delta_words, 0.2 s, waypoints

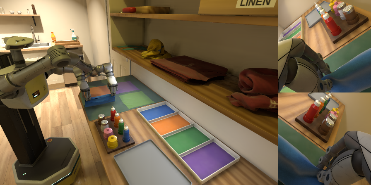R -392 603 1041, 3 100 -7, 49 -8 -87, 0, tips 18 45 133, 26 59 135, 6 56 134, -11 46 60. L -213 605 1130, 3 100 -7, -50 8 86, 0, tips 18 -44 132, 25 -60 134, 7 -59 134, -11 -46 60. Base. Camera 699, 1 46 89, 100 -2 0

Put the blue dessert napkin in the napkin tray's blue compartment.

R up 14 away 3 tipnear 3 ccw 1 tipright 2t501513495i498492497m500496497r500500500 L up 15 away 3 tipnear 3 tipright 2t501489496i499505498m499504498r500500500 B500500500
